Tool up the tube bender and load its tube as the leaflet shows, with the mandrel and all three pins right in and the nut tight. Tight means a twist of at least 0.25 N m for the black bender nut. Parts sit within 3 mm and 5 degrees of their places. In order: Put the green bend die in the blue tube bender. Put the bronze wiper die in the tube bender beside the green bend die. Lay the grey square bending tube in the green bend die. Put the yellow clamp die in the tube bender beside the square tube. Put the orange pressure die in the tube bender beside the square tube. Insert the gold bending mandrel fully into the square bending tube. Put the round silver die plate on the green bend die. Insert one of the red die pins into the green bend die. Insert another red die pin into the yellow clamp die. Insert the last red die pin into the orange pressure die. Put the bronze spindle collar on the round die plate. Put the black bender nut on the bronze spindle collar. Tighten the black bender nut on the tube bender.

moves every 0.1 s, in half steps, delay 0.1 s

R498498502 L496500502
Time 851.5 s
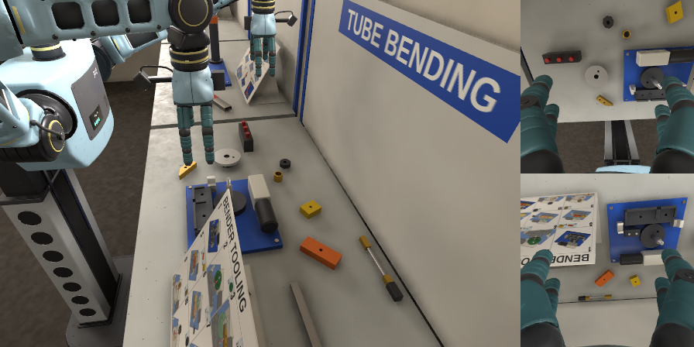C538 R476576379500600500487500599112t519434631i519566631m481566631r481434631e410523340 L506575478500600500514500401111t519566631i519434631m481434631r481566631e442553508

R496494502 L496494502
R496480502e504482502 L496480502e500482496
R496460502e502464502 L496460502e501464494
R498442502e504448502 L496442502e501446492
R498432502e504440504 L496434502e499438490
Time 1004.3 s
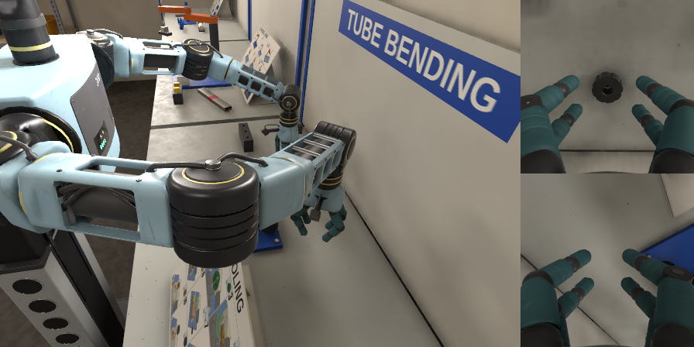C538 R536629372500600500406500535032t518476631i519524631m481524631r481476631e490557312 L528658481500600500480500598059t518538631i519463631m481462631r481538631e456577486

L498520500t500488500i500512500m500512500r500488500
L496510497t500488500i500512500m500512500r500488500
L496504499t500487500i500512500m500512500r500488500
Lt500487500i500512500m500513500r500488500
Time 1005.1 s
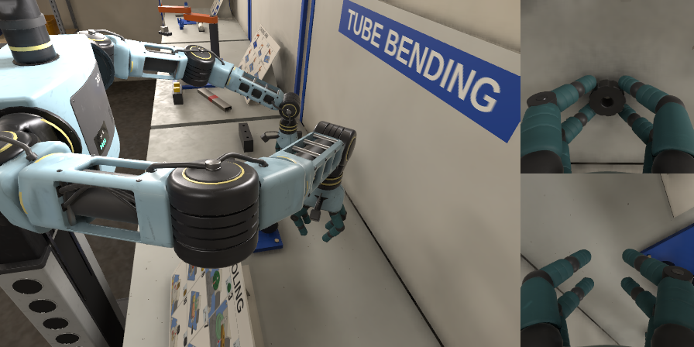C538 R536629372500600500406500535032t518476631i519524631m481524631r481476631e490557312 L528664481500600500480500598021t519519631i519482631m481481631r481519631e457580484

Lt500483493i500525488m500526487r500474488
L496488499t500485494i500524489m500524488r500476489
L496474497r500477489
L496448497
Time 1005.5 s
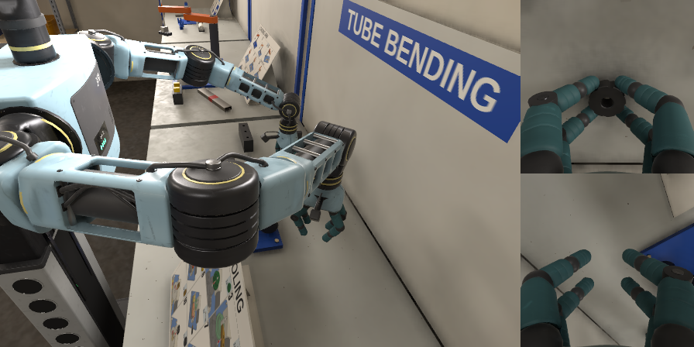C538 R536629372500600500406500534032t518476631i519524631m481524631r481476631e490557312 L528664481500600500480500598015t519515630i519484630m481484630r481516630e457579484

L495424495
L488400488t499485494i500525488m500526487r500475488
L479386479t499482492i500529485m500529484r500472485e482438540
L465382460500502500500t499480490i500532482m500532481r500468482e478434541
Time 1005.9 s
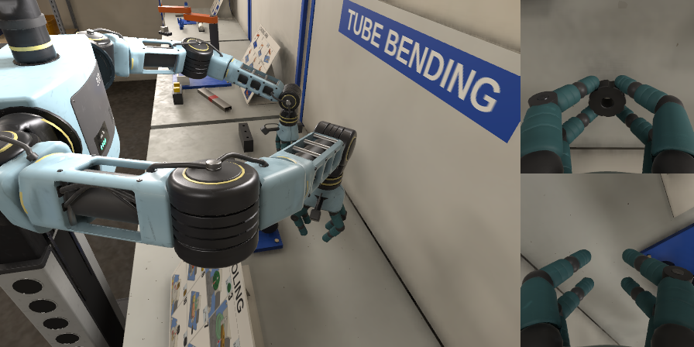C538 R536629372500600500406500534032t518476631i519524631m481524631r481476631e490557312 L528655480500600500480500598015t520515630i519484630m481484630r481517630e455574488

L452386444500504502500t499479490i500533481m500533480r500467481
L435402423498506502500
L419422405498508502500
L407446391498508502500
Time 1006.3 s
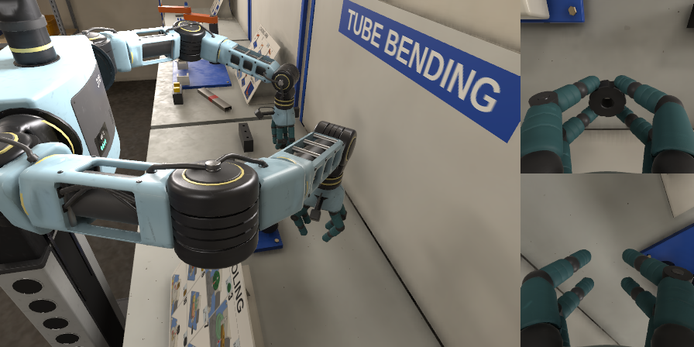C538 R536629372500600500406500535032t518476631i519524631m481524631r481476631e490557312 L522637473501600500481500598014t519515629i519484630m481484630r481516630e450564495

L399466380500510502500
L393480375500510502500
L392486373500510502500
L390490370498510502500
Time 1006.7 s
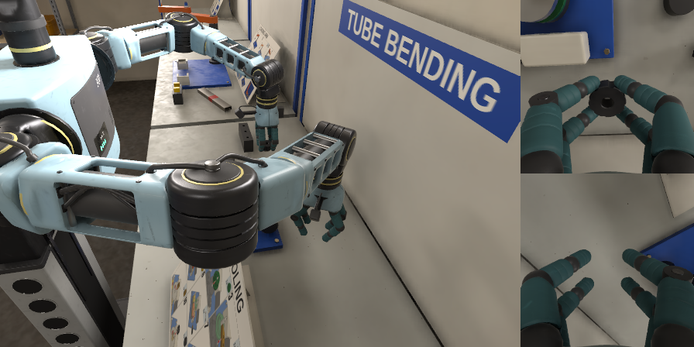C538 R536629372500600500406500535032t518476631i519524631m481524631r481476631e490557312 L508630456501600501486500599014t520515629i519485630m481484630r481516630e446560499

L392492373498510502500e521492481
L399496380497508504500e528492476
L409502393497508504500
L431510421
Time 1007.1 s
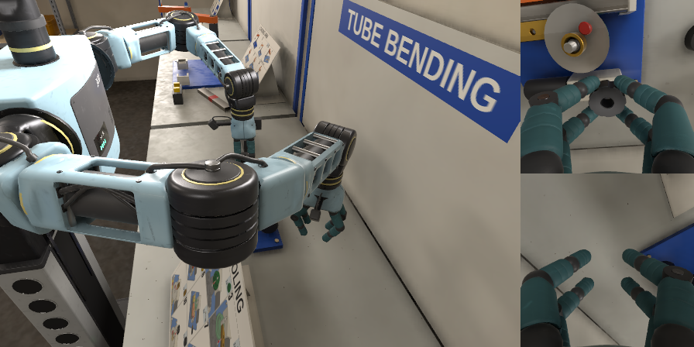C538 R536629372500600500406500534032t518476631i519524631m481524631r481476631e491557312 L492629437501600500491500600014t520515629i519485630m481484630r481516630e447559498

L455516449500504502500
L476514474
hold
hold
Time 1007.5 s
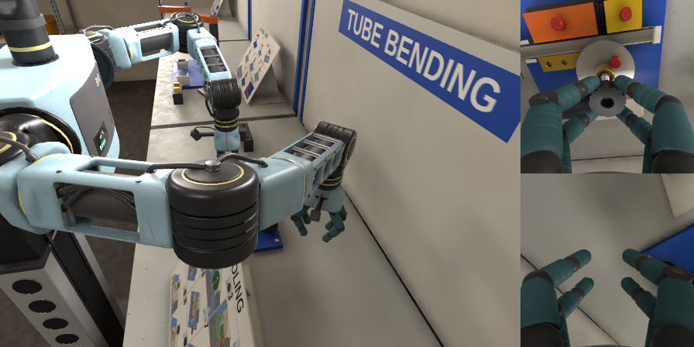C538 R536629372500600500406500535032t518476631i519524631m481524631r481476631e491557312 L483631427500600500493500600014t520515629i519485630m481484630r481516630e451559494

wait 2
L498500500
hold
Lt498480491i501532481m501533481r501467481
Li501532481m501533481r501467481
L500500502i501532481m501533481r501467481
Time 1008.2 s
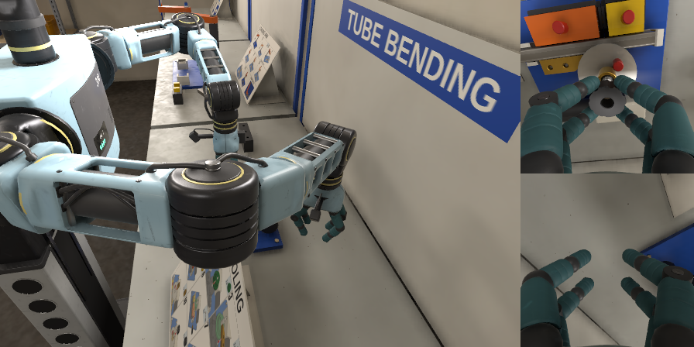C538 R536629372500600500406500535032t518476631i519524631m481524631r481476631e491557312 L483632426500600500493500600014t519515629i519485630m481484630r481516630e451560494

Li501532481m501533481r501467481
Li501532480m501533480r501467480
L498500500i501532480m501533480r501467480
Li501532481m501533481r501467481
Li501532481m501533481r501467481
Li501532481m501533481r501467481
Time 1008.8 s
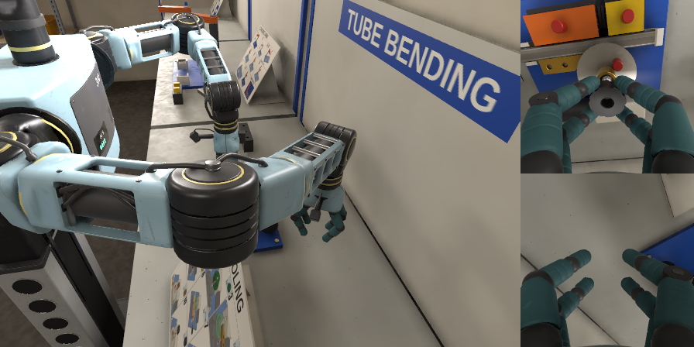C538 R536629372500600500406500535032t518476631i519524631m481524631r481476631e491557312 L483632426500600500493500600014t519515630i519485630m481484630r481516630e451560494

L498500500i501532481m501533481r501467481
L498502500i501532481m501533481r501467481
L498506500i501532481m501533481r501467481
L498510500i502532481m502533481r502467481
L498512500i502532481m502533481r502467481
L496514499i502532481m502533481r502467481
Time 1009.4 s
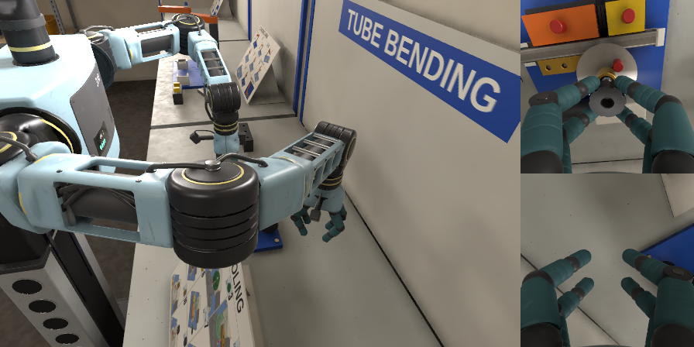C538 R536629372500600500406500534032t518476631i519524631m481524631r481476631e491557312 L483633426500600500493500600014t519515630i519485630m481484630r481516630e451560494

L496514499i502532481m502533481r502467481
L496514499i502532481m502533481r502467481
L498514500i502532481m502533481r502467481
L498514500i502532481m502533481r502467481
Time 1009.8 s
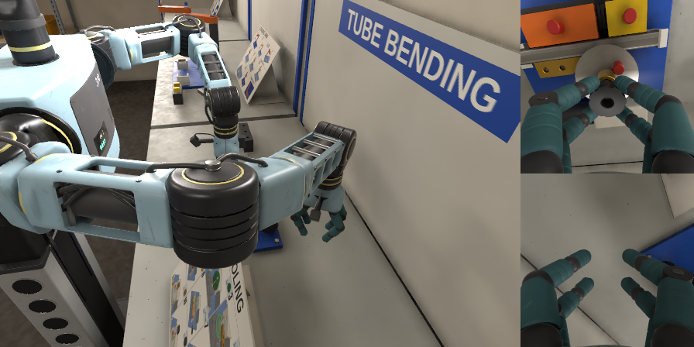C538 R536629372500600500406500534032t518476631i519524631m481524631r481476631e491557312 L483635426500600500493500600014t519515630i519485630m481484630r481516630e452562494

L498512500i502532481m502533481r502467480
L498508500i502532481m502533481r502467480
L498504500i502532481m502533481r502467481
Li502532481m502533481r502467481
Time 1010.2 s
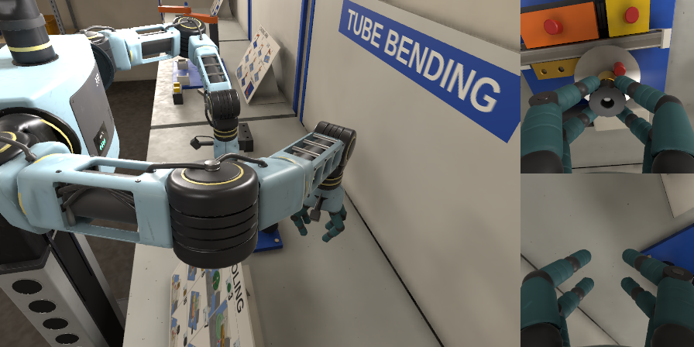C538 R536629372500600500406500535032t518476631i519524631m481524631r481476631e491557312 L483637426500600500493500600014t519515630i519485630m481484630r481516630e452562493

Li502532481m502533481r502467480
Li502532481m502533481r502467480
Li502532481m502533481r502467480
Lt498480491i502532481m502533481r502467480
L498504500500530500500i502532481m502533481r502467480
L498504500500574500500i502532481m502533481r502467480
L498504500500616500500i502532481m502533481r502467480e502494498
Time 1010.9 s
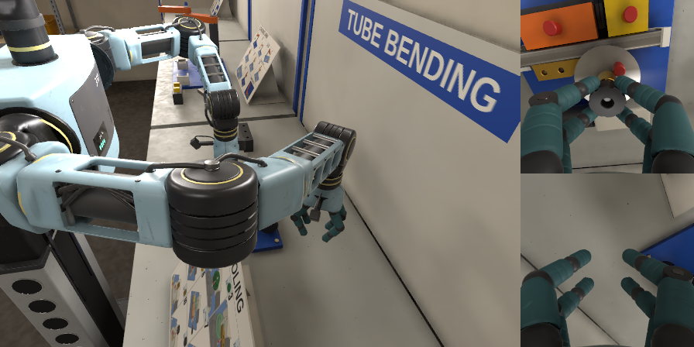C538 R536629372500600500406500534032t518476631i519524631m481524631r481476631e491557312 L483637426500600500499500600014t519515630i519485630m481484630r481516630e452562493

L498504500500640500500i502532481m502533481r502467480
L498504500500652500500i502532481m502533481r502467480
L498504500500656500500i502532481m502533481r502467480
L498504500500656500500i502532481m502533481r502467480e503490496
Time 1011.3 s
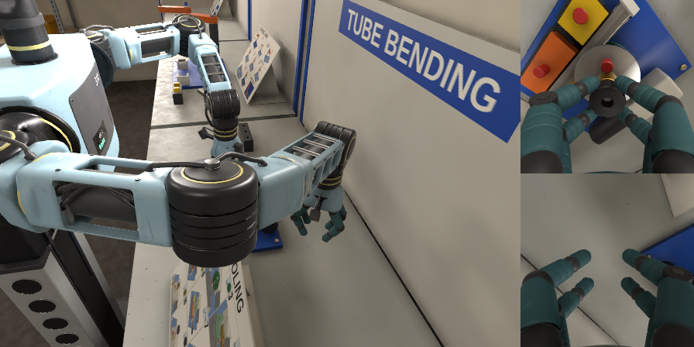C538 R536629372500600500406500535032t518476631i519524631m481524631r481476631e491557312 L483637426500600499565500576014t519515630i519485630m481484630r481516630e452561493

L498504500500656500500i502532481m502533481r502467480
L498504500500656500500i502532481m502533481r502467480
L498504500502656500500i502532481m502533481r502467480
L498504500500658498500i502532481m502533481r502467480
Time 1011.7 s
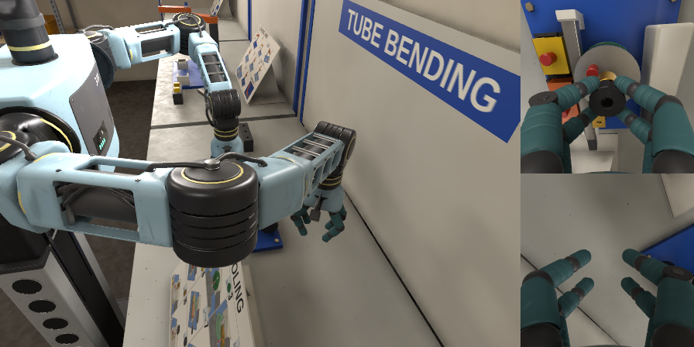C538 R536629372500600500406500534032t518476631i519524631m481524631r481476631e491557312 L483637426500600499600500504014t519515630i519485630m481484630r481516630e452560493

L498504500500658498500t498481491i502532481m502533481r502467480
L498504500500658500500i502532481m502533481r502467480e505492493
L498504500500656500500i502532481m502533481r502467480
L498504500500656500500i502532481m502533481r502467480
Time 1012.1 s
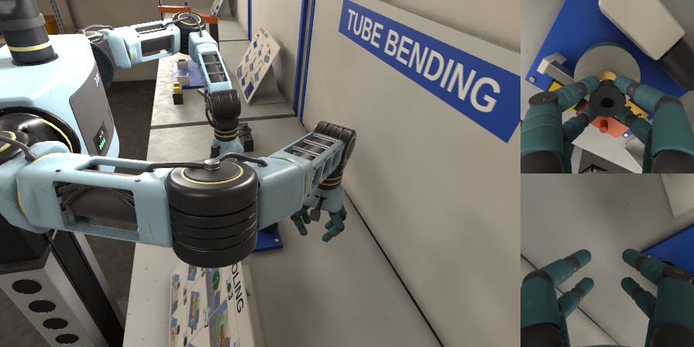C538 R536629372500600500406500534032t518476631i519524631m481524631r481476631e491557312 L483637426500600500570500428014t519515630i519485630m481484630r481516630e452560493

L498504500500656500500i502532481m502533481r502467480
L498504500500656498500i502532481m502533481r502467480
L498504500500656500500i502532481m502533481r502467480e502494498
L498504500500656500500i502532481m502533481r502467480
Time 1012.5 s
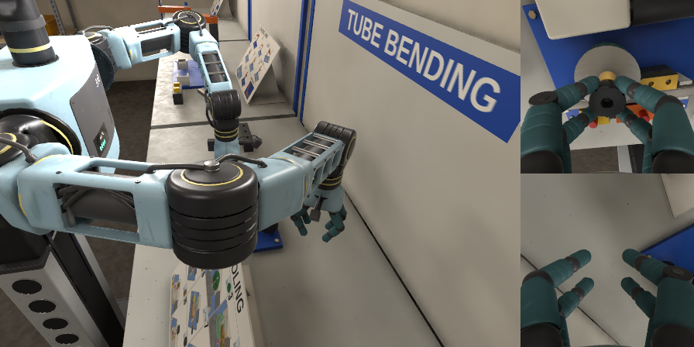C538 R536629372500600500406500535032t518476631i519524631m481524631r481476631e491557312 L483637426500600500495500400014t519515630i519485630m481484630r481516630e453558492

L498504500500658500500i502532481m502533481r502467480
L498504500500658500500i502532480m502533480r502467480
L498504500500658500500i502532480m503533480r502467480e503494496
L498504502500656500500i503532481m503533481r502467480
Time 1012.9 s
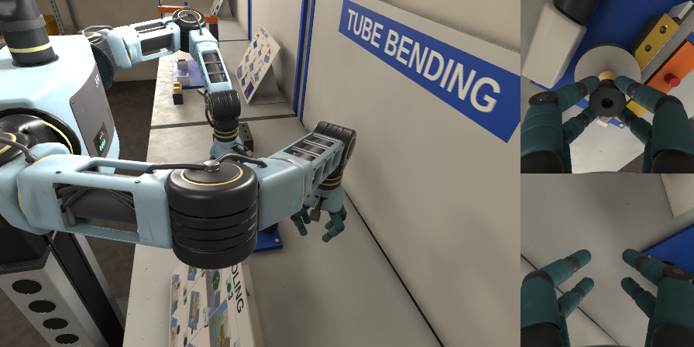C538 R536629372500600500406500535032t518476631i519524631m481524631r481476631e491557312 L483637426500600501423500437014t519515630i519485630m481484630r481516630e453558492

L498504502500656500500i503532481m503533481r503467480
L498504502500656500500i503532481m503533481r503467480
L498504502500656500500i503532481m503533481r503467480
L498504502500656500500i503532481m503533481r503467480e500496500
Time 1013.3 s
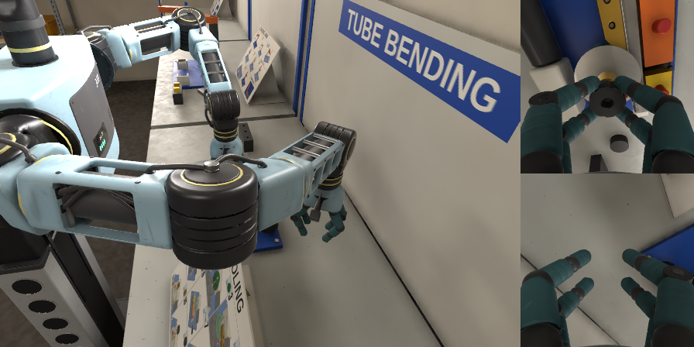C538 R536629372500600500406500535032t518476631i519524631m481524631r481476631e491557312 L483637426500600500401500514014t519515630i519485630m481484630r481516630e453557492

L498504502500656500500t499482492i502531482m502531482r502468481
L498504502500628500500t499491497i501516493m501516493r501483493
L498502502500584502500t500501500i500499500m500499500r500501500
L498502502500512502500t500502500i500498500m500498500r500502500
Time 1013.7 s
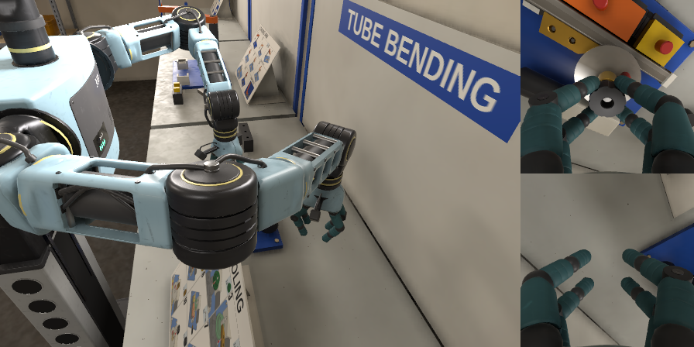C538 R536629372500600500406500534032t518476631i519524631m481524631r481476631e491557312 L483637426501600500438501579015t519515630i519484630m481484630r481517630e453556492

L498502500500442500500t500504500i500496500m500496500r500504500
L498502500500390500500t499513500i500488500m500488500r500512500e502502498
L498500500500362500500t499516500i500485500m500485500r500516500
L498498500500350500500t499513501i500487501m500489501r500512501
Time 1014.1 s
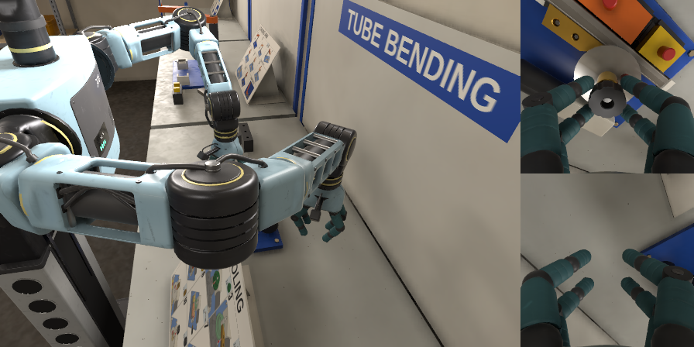C538 R536629372500600500406500534032t518476631i519524631m481524631r481476631e491557312 L483638426500600500426500567026t519521630i519479630m481478630r481522630e453556492

L498498500500346500500t500505501i500494501m500495501r500505501
L498498500500344500500t500500501i500499501e500502500
L498500500500346500500r500499500
L498500500500346500500
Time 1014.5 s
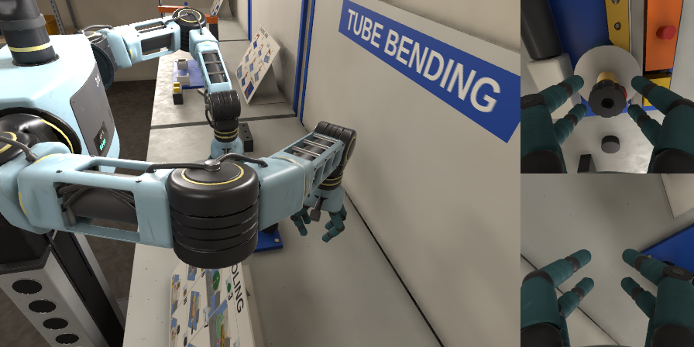C538 R536629372500600500406500534032t518476631i519524631m481524631r481476631e491557312 L483638426500600500402500483049t519533631i519468631m481468631r481533631e453557492

L498500500500346500500
L498498500500344500500
L498498500500344500500e500502500
L498498500500346500500
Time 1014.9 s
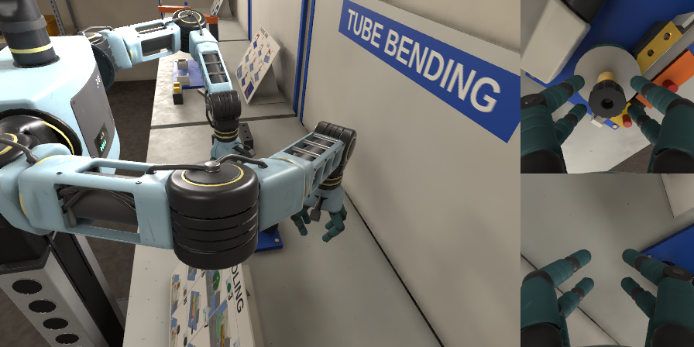C538 R536629372500600500406500534032t518476631i519524631m481524631r481476631e490557312 L483638426500600500446500416047t519532631i519468631m481468631r481532631e453558492

L498500502500346500500
L496500499500346500500
L496500499502346500500
L498500500502344500500
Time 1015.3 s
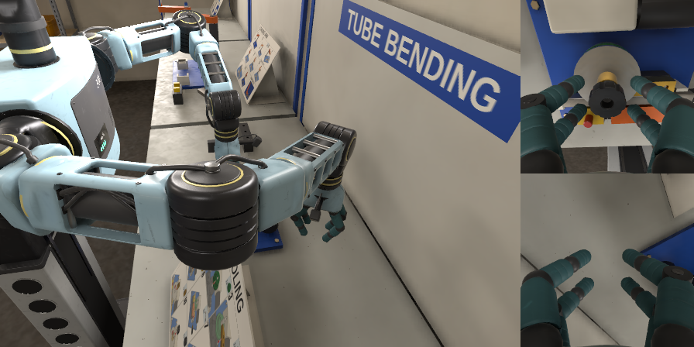C538 R536629372500600500406500534032t518476631i519524631m481524631r481476631e490557312 L483638426500600500515500401047t519532631i519468631m481468631r481532631e453558492

L498500500502344500500e502504498
L498500500500344500500
L498498500500346500500
L498498500500346500500
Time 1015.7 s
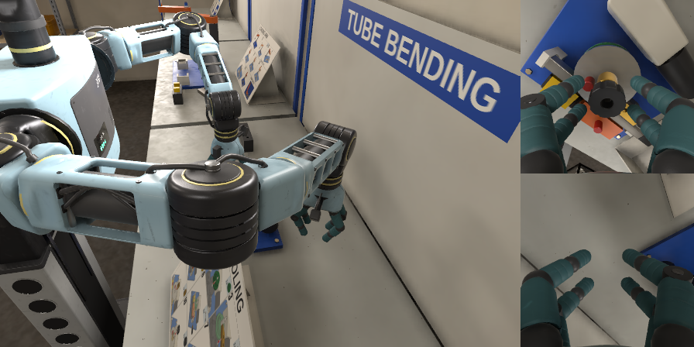C538 R536629372500600500406500535032t518476631i519524631m481524631r481476631e490557312 L483638426499600500589500454047t519532631i519468631m481468631r481532631e453559493

L498498500500346500500e500502500
L498500500500346500500
L498500500500346500500
L498500500500344500500
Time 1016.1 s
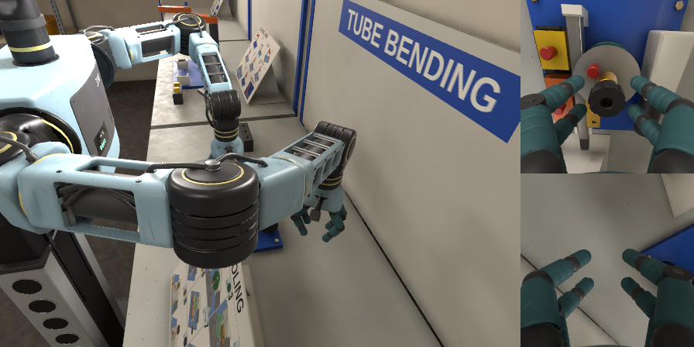C538 R536629372500600500406500534032t518476631i519524631m481524631r481476631e491557312 L483638426500600500594500534047t519532631i519468631m481468631r481532631e452560493

L498500500500344500500
L498500500500344500500e500510502
L498500500500346500500t500499500i500501500m500502500r500499500
L498500500500374500500t500488500i500512500m500512500r500488500
